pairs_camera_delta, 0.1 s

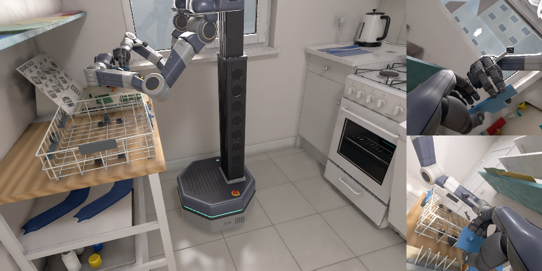R -410 -356 1294, 1 99 -12, -1 -12 -99, 35, tips 15 22 124, 24 71 125, 7 72 125, -10 43 56, -22 42 51. L -460 -349 1267, -2 8 100, 6 99 -8, 21, tips 15 -29 124, 21 -65 125, 4 -65 125, -12 -65 121, -28 -67 109. Base. Camera 1328, -6 -86 -50

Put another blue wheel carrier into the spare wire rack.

R: position x=+0 y=+0 z=+0 grip=-15 thumb thumb_x=+1 thumb_y=+18 thumb_z=-4 index index_x=-2 index_y=-8 index_z=-2 middle middle_x=+0 middle_y=-9 middle_z=-3 ring ring_x=+0 ring_y=+0 ring_z=+0 little little_x=+1 little_y=+0 little_z=+0 | L: position x=-1 y=+2 z=+4 rotation rx=-0.2 ry=-0.3 rz=+0.3 grip=+1 thumb thumb_x=+0 thumb_y=+0 thumb_z=+0 index index_x=+0 index_y=+1 index_z=+0 middle middle_x=+0 middle_y=+0 middle_z=+1 ring ring_x=+0 ring_y=+0 ring_z=+0 little little_x=+0 little_y=-1 little_z=+0
